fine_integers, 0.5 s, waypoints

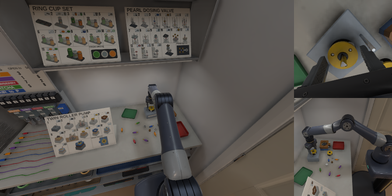R 711 -55 94, -1 0 -100, -39 -92 0, 70. Base. Camera 27 136 774, 77 -16 -62, -20 -98 0
71098,-5514,9404,30749,-6303,-144,7024,0,0,0

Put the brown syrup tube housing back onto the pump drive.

70171,-6618,15774,30835,-5829,-138,7024,0,-7,1
